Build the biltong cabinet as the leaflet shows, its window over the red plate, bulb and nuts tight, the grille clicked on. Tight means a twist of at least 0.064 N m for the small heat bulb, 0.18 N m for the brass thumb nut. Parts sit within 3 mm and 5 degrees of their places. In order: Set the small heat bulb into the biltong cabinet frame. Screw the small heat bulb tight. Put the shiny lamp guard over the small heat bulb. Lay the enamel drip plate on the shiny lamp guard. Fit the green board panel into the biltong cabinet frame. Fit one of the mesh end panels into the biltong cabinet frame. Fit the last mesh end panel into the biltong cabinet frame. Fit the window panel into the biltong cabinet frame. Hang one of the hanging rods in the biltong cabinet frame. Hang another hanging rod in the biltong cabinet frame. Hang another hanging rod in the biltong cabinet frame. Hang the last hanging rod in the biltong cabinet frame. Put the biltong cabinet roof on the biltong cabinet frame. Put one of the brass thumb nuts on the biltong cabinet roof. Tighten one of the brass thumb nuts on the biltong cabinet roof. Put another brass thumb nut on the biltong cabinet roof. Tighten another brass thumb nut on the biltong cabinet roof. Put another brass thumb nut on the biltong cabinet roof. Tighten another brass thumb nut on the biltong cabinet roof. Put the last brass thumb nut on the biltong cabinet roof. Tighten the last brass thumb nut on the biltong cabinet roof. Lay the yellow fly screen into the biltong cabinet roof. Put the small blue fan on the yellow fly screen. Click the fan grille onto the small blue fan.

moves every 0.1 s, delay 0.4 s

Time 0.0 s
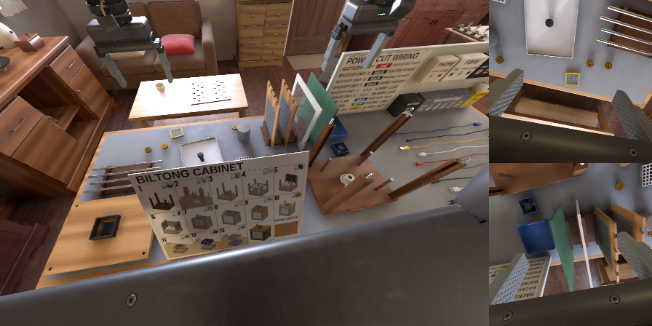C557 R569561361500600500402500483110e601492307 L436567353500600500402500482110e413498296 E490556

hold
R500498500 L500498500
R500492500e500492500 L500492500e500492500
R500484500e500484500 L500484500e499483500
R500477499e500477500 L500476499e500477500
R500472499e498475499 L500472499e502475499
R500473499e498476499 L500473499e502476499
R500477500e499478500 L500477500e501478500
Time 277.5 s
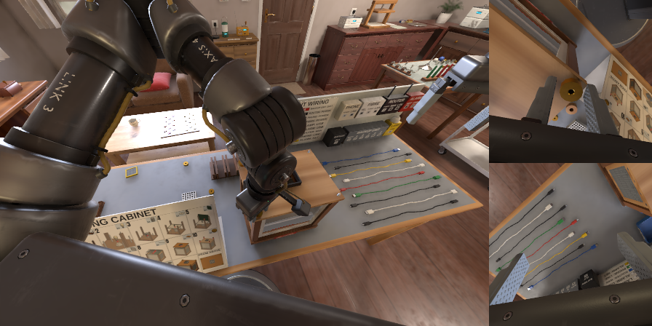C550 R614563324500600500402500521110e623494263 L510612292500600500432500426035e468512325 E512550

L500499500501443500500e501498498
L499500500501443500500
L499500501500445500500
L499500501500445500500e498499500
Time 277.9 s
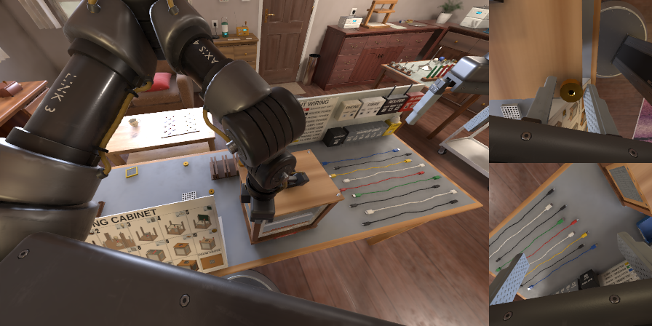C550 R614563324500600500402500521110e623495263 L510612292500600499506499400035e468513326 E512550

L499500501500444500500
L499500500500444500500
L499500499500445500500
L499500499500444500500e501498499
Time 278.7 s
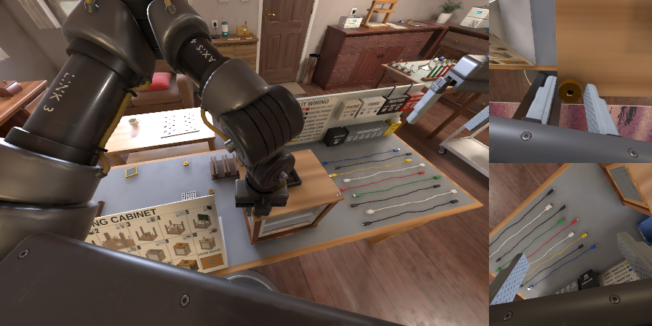C550 R614563324500600500402500521110e623494263 L510612292500600500599500512035e467513326 E512550

L500500500
hold
L500500500500504500478
L500500500500522500500
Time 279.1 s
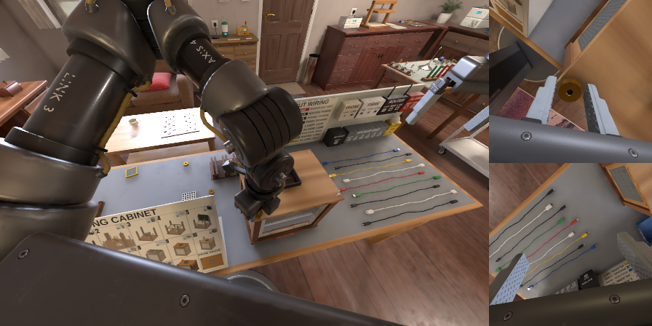C550 R614563324500600500402500521110e623495263 L510612292500600500575500566035e467513326 E512550

L500500500500542500500e501498498
L500500500500552500500
L501499500500554500500
L501499500500554500500
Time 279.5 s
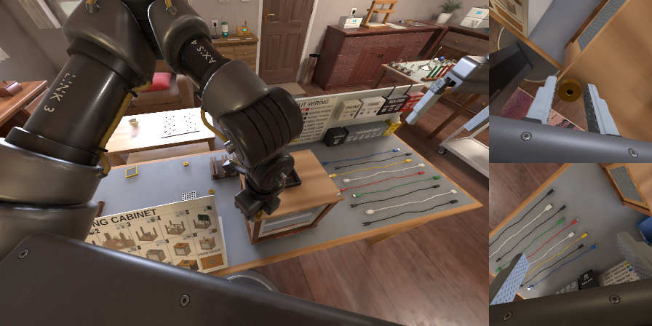C550 R614563324500600500402500521110e623495263 L510612292500600500578500562035e467513326 E512550

L501499500500554500500e501498499
L501500500500555500500
L501500500500555500500
L500500499500554500500
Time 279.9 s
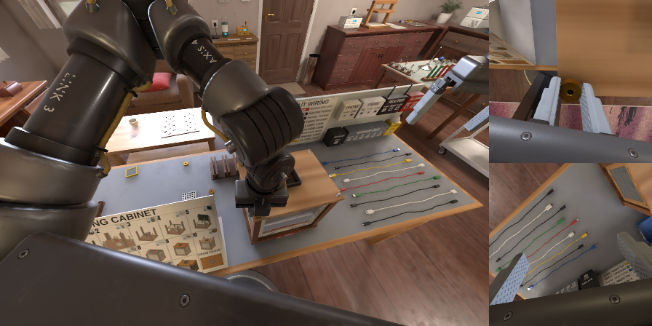C550 R614563324500600500402500521110e623494263 L510612292500600500600500493025e467513326 E512550

L500500499500555500500e501498498
L500500499500555500500
L500500499500555500500
L500499500500555500500
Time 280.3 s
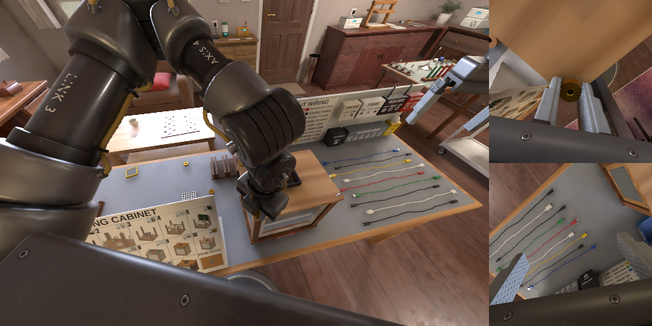C550 R614563324500600500402500521110e623495263 L510612292500600500572500431024e468513326 E512550

L500499500500555500500e500498499
L500499500500555500500
L500500500500494500500
hold
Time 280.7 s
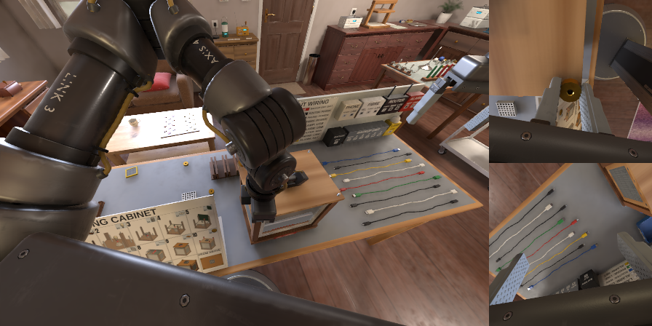C550 R614563324500600500402500521110e623494263 L510612292500600500492500400024e468513325 E512550

hold
hold
hold
L500500500500505500500
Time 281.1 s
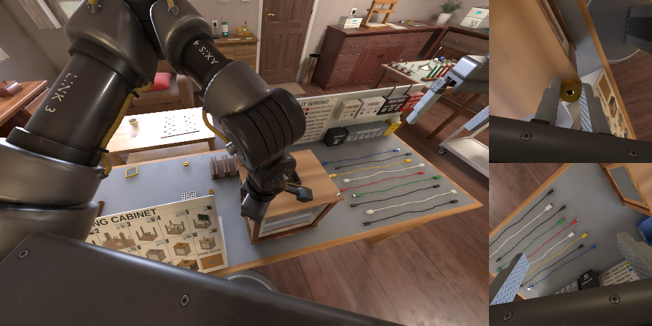C550 R614563324500600500402500521110e623494263 L510612292500600500465500406024e468513326 E512550

L499500500500510500500
L499500500500509500500
L499500500500505500500
hold
hold
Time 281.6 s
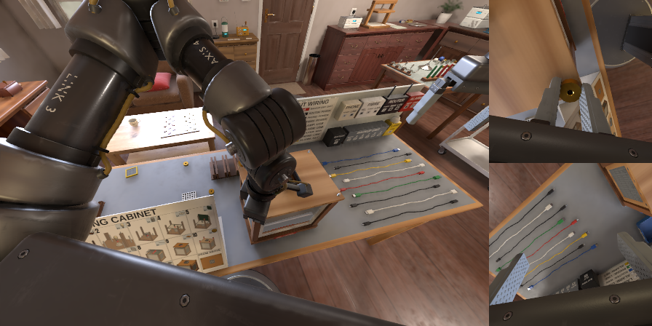C550 R614563324500600500402500521110e623494263 L510612292500600500464500407024e468513326 E512550

L499500500500502500515
L499500500500501500514
hold
hold
L500500500500501500500
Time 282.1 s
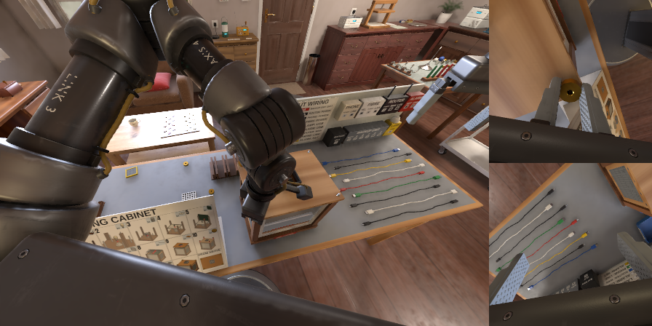C550 R614563324500600500402500521110e623494263 L510612292500600500460500408024e468513326 E512550

hold
hold
hold
hold
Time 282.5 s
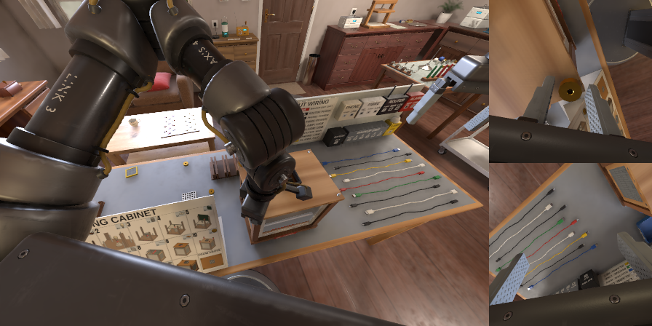C550 R614563324500600500402500521110e623494263 L510612292500600500459500409039e468513326 E512550

hold
L500491500
L499484501
L494484506
L486489514500498500500
L475496526500494500500
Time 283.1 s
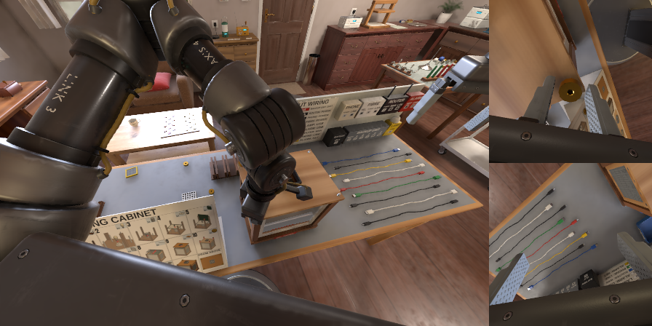C550 R614563324500600500402500521110e623494263 L510612292500600500459500409038e468513326 E512550

L465501536500488500504
L460505543500482500500e445507512
L460507544500477500500e446509509
L460512543500474500500e448514508
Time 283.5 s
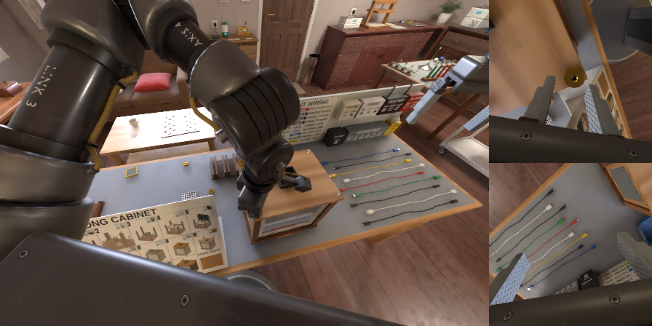C550 R614563324500600500402500521110e622494263 L508606295500600500459500409038e461509326 E512550

L459517542500473500500e450519506
L458522542500473500500
L458523540501474500500
L459526539501473501500
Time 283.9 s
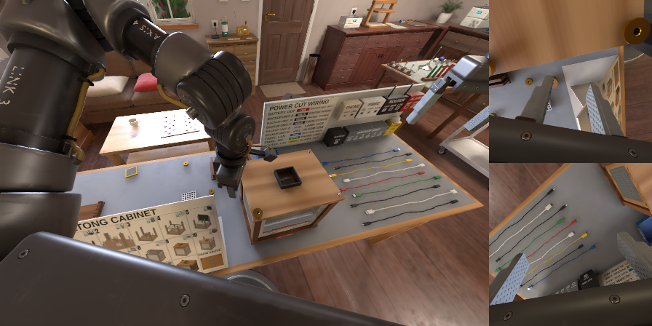C550 R614563324500600500402500521110e623494263 L493608311500600500483500402042e440512330 E512550

L461528539501473501500
L462530538501474500500
L461532539501474500500
L462532539500474500500e477523497
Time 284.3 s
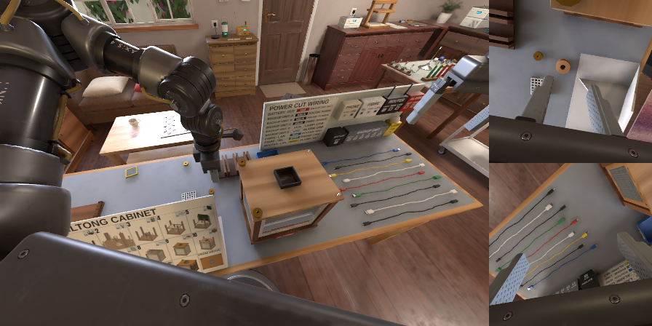C550 R614563324500600500402500521110e623494263 L475616329501600499521499402042e419521333 E512550

L463532540500474500500
L463532541501473500500
L464532540501474500500
L464532541501474500500
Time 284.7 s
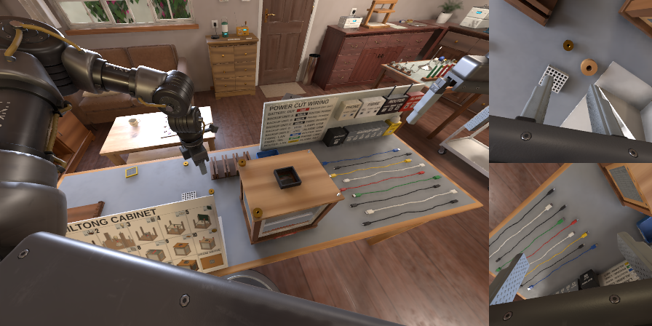C550 R614563324500600500402500521110e623494263 L459629345500600500557500418042e405533332 E512550

L464532542501474500500
L464531543501476500500
L466530543501480500500
L471526537502486500500
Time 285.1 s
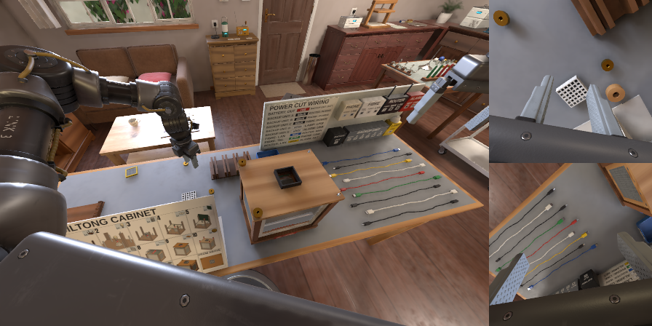C550 R614563324500600500402500521110e623494263 L443642361500600499583499445042e399543332 E512550

L478523530502492501500
L486520520
L495517511501500500500
L500510504
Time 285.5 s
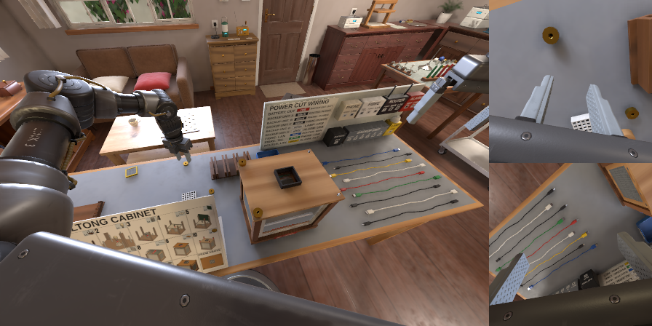C550 R614563324500600500402500521110e623494263 L427655379501600499597499476042e400555333 E512550

L502504501
L501500500
hold
L500500501
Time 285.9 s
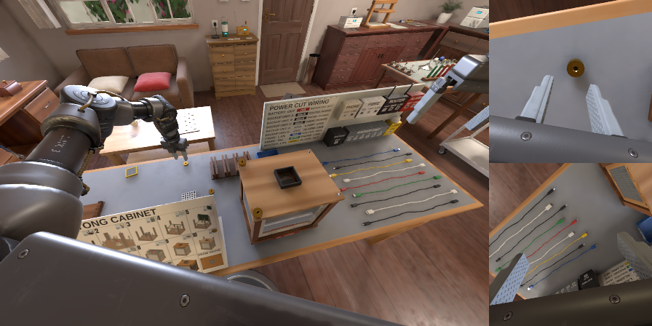C550 R614563324500600500402500521110e623494263 L420664387500600500599500483042e406563335 E512550

L501505501500499500500
L502510501
L503512502500499500500
L503513502500499500500
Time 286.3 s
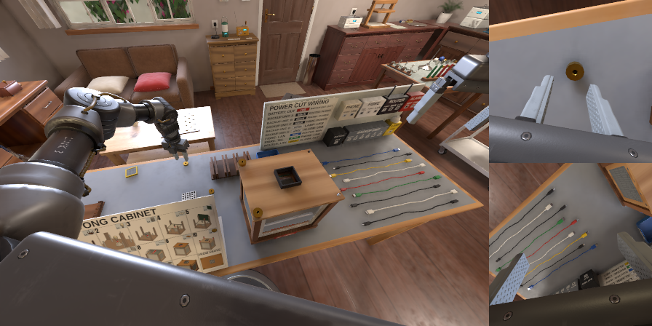C550 R614563324500600500402500521110e623494263 L420665388500600500599500483042e407564336 E512550

L503514501500498500500
L502514501
L502514501
L501512501
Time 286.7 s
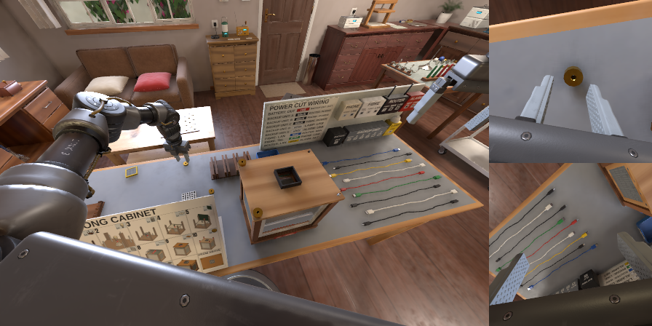C550 R614563324500600500402500521110e623494263 L421669388500600500599500485042e409566336 E512550

L500508500
hold
hold
L500500500500500500471
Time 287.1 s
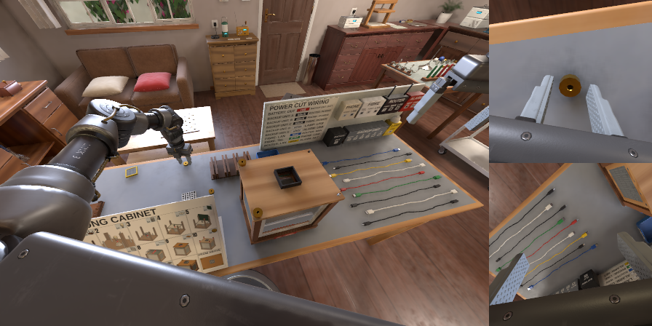C550 R614563324500600500402500521110e623494263 L422675389500600500599500486042e412571337 E512550

hold
hold
hold
hold
hold
